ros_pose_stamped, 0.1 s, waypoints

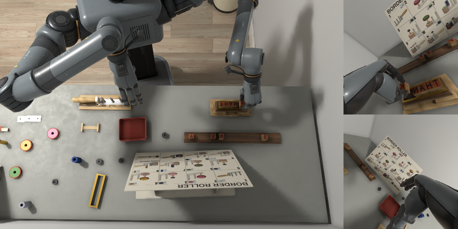R 345 -25 275, 0 0 -100, 100 0 0, 96, tips 17 -13 122, 29 106 123, 6 107 125, -18 107 121. L 462 400 97, 1 0 -100, -100 1 -1, 5, tips 17 -31 124, 25 -61 125, 6 -45 64, -14 -43 56. Base. Camera 696 31 1107, -25 6 -97, 25 97 -1
right_pose: {position: {x: 0.3447, y: -0.0250, z: 0.2753}, orientation: {x: -0.707, y: -0.707, z: 0.000, w: 0.000}}
right_gripper: {position: 0.0960}
right_thumb: {thumb_x: 0.0168, thumb_y: -0.0127, thumb_z: 0.1219}
right_index: {index_x: 0.0291, index_y: 0.1060, index_z: 0.1235}
right_middle: {middle_x: 0.0056, middle_y: 0.1070, middle_z: 0.1246}
right_ring: {ring_x: -0.0180, ring_y: 0.1068, ring_z: 0.1211}
left_pose: {position: {x: 0.4620, y: 0.4001, z: 0.0969}, orientation: {x: -0.704, y: 0.710, z: -0.005, w: 0.004}}
left_gripper: {position: 0.0054}
left_thumb: {thumb_x: 0.0170, thumb_y: -0.0308, thumb_z: 0.1235}
left_index: {index_x: 0.0247, index_y: -0.0608, index_z: 0.1248}
left_middle: {middle_x: 0.0056, middle_y: -0.0445, middle_z: 0.0639}
left_ring: {ring_x: -0.0136, ring_y: -0.0430, ring_z: 0.0564}
base: {forward: 0.0000, left: 0.0000, turn_left: 0.000}

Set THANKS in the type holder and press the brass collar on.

right_pose: {position: {x: 0.3448, y: -0.0247, z: 0.2749}, orientation: {x: -0.707, y: -0.707, z: 0.000, w: 0.000}}
left_pose: {position: {x: 0.4582, y: 0.4012, z: 0.0897}, orientation: {x: -0.701, y: 0.713, z: -0.004, w: 0.001}}
left_gripper: {position: 0.0000}
left_thumb: {thumb_x: 0.0204, thumb_y: -0.0440, thumb_z: 0.1196}
left_index: {index_x: 0.0238, index_y: -0.0480, index_z: 0.1206}
left_middle: {middle_x: 0.0056, middle_y: -0.0445, middle_z: 0.0638}
left_ring: {ring_x: -0.0135, ring_y: -0.0430, ring_z: 0.0563}
base: {forward: 0.0001, left: 0.0000, turn_left: 0.000}
